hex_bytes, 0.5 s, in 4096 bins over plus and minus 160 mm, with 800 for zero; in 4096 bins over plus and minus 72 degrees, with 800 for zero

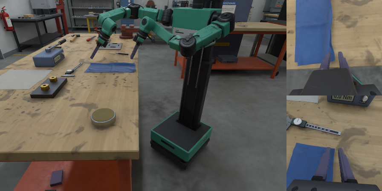R -329 342 1120, -57 82 -4, -6 0 100, 22. L -70 345 1135, -43 90 -3, -6 0 100, 22. Camera 1280, 1 49 87, 100 -1 0

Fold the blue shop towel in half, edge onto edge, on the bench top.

7907E78A2800800800ACE79F7DF8B6800800800ACF
